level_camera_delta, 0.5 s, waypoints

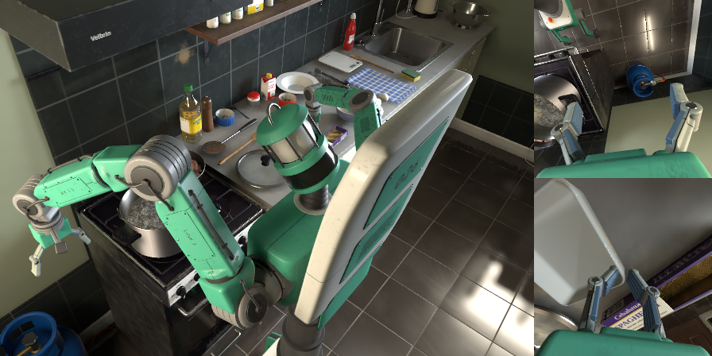R 248 1186 1637, 1 100 0, 100 -1 -9, 15. L -479 920 702, 0 100 0, -65 0 -76, 116. Base. Camera 1215, 3 67 75, 100 -4 0

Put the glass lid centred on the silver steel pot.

R500500500500500500515 L500500500500500500500 B500500500
